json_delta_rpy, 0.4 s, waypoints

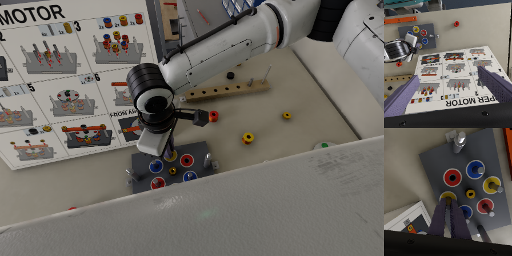R 336 4 47, 1 0 -100, -86 50 -1, 11. L 397 190 478, 0 0 -100, 0 100 0, 128. Base. Head -14 60. Camera 135 -16 511, 49 -12 -87, -24 -97 0

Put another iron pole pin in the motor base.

{"right": {"position": {"x": -0.6, "y": -3.4, "z": -4.0}, "rotation": {"roll": -0.2, "pitch": 0.5, "yaw": -0.1}, "grip": 0.00}, "left": {"position": {"x": 0.1, "y": 0.1, "z": 0.0}}, "base": {"forward": -0.1, "left": 0.0, "turn_left": 0.0}}
